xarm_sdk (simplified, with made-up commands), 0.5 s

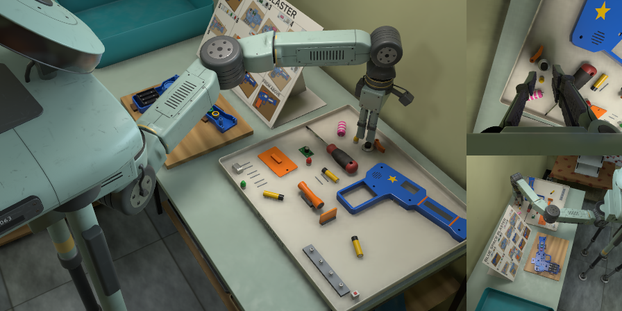R 842 -137 69, 0 0 -100, -93 -36 0, 29. Base. Camera -41 -734 1004, 43 56 -71, 78 -62 -3
arm.set_servo_cartesian([841.9, -137.2, 69.4, -179.9, 0.1, -68.8])
arm.set_gripper_position(205)
base.move(0.0, 0.0, 0.0)

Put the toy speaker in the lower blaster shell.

arm.set_servo_cartesian([842.3, -136.7, 61.4, -180.2, 0.0, -68.8])
